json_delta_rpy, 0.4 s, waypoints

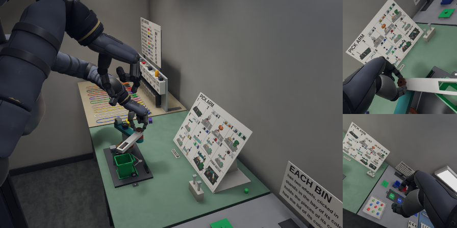R 421 -300 557, 0 0 -100, 98 19 0, 23, tips 14 21 124, 15 74 125, 6 43 74, -10 40 66, -21 39 59. L 475 130 190, -1 0 -100, -99 17 1, 9, tips 15 -29 124, 16 -63 125, 6 -44 72, -10 -40 64, -21 -39 58. Base. Camera 426 -872 788, 17 87 -47, 98 -18 1

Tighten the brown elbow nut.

{"right": {"position": {"x": -0.3, "y": -0.1, "z": 0.1}, "thumb": {"thumb_x": 0.1, "thumb_y": -0.1, "thumb_z": 0.0}, "index": {"index_x": 0.0, "index_y": -0.3, "index_z": 0.0}, "middle": {"middle_x": -0.1, "middle_y": 0.4, "middle_z": -0.6}, "ring": {"ring_x": -0.1, "ring_y": 0.0, "ring_z": 0.0}, "little": {"little_x": 0.3, "little_y": -0.1, "little_z": 0.0}}, "left": {"position": {"x": -2.6, "y": 0.8, "z": -1.2}, "rotation": {"roll": 0.3, "pitch": 0.1, "yaw": -37.4}, "grip": 0.00, "thumb": {"thumb_x": 2.1, "thumb_y": -24.3, "thumb_z": -9.2}, "index": {"index_x": 3.8, "index_y": 25.1, "index_z": -10.0}, "middle": {"middle_x": 0.0, "middle_y": 0.0, "middle_z": -4.4}, "ring": {"ring_x": 0.0, "ring_y": 0.0, "ring_z": -3.0}, "little": {"little_x": 1.0, "little_y": -1.0, "little_z": -3.0}}, "base": {"forward": 0.2, "left": 0.0, "turn_left": 0.0}}
